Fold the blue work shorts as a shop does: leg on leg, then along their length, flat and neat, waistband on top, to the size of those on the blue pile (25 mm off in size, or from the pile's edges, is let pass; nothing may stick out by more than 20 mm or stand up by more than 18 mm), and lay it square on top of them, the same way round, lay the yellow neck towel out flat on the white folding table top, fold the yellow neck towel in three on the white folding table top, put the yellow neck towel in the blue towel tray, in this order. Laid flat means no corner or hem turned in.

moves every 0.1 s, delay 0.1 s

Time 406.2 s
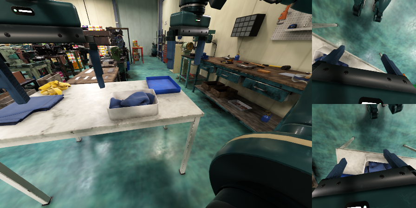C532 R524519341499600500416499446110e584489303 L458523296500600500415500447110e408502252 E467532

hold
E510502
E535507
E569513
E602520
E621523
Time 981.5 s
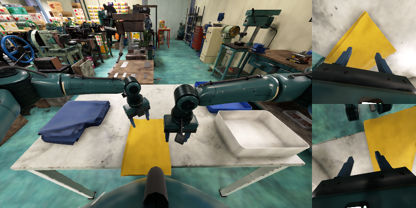C540 R524599311499600500400499499064e597531301 L481607340508600500583493556069e412534305 E500540

R540495513500500499497 L493495489500484497497
R538496513 L494496489501484497500
R536497513500500500497e523499478 L494496488502485497497
R537498512 L494497487504486496500
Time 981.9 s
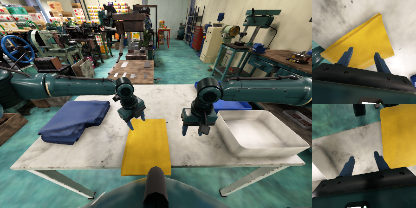C540 R540596317499600500400499499057e611532291 L477605335512599503568490573063e405532301 E500540

R538499512500500499497 L494497487504486496496
R539499512 L494498486504485496500
R539498513500501499496 L494497486504485496497
R538498512 L494497485504485496500
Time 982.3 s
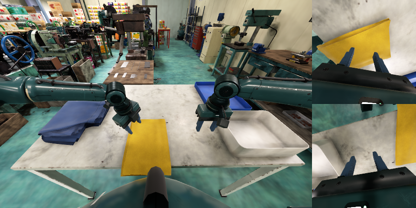C540 R556596322500600500400500499051e620533282 L475604330516598512550482585056e398531297 E500540

R538499513500500500497 L494497485504485496497e487496489
R538499513 L494498485504486496500
R537499512500500500497 L494498486503486496497
R534499512 L495498486503485496500
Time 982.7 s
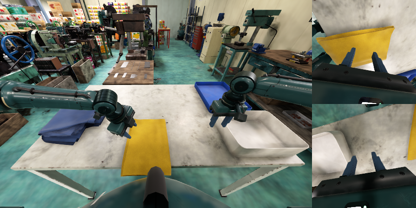C540 R572596327499600500400499499044e625534274 L472603323518596522530474592050e392530292 E500540

R531500512500500499497 L495498487504485496497
R528501511 L495498489504485496500
R524501509 L496498491504486497500
R514500506 L498499494502491498500
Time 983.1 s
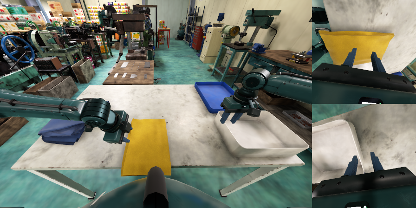C540 R585596332499600500400499499038e627536270 L470602318518593531508468594044e388532288 E500540

hold
R500500500
R500500500
R500502500500500500503
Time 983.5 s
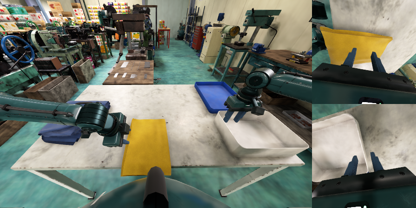C540 R589596334500600500400500499038e628536269 L469602316517593534500466594044e388533288 E500540

R501511500
R501520500500500500496e500502500
R501525500
R500525500500500500496
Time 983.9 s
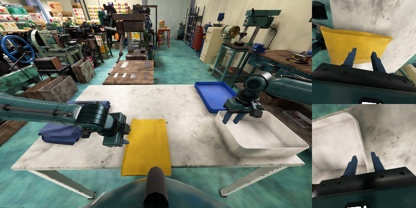C540 R589600333500600500400500499037e628537269 L469602316517593534500466594044e388532288 E500540

R501526499
R501524499
R501515500 L500500500
R500505500
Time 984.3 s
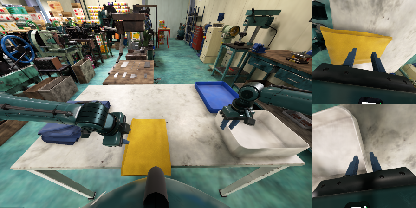C540 R590610333500600500400500499033e627539270 L469601316517593534500466594044e388532288 E500540

hold
hold
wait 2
R500500500500500500467
hold
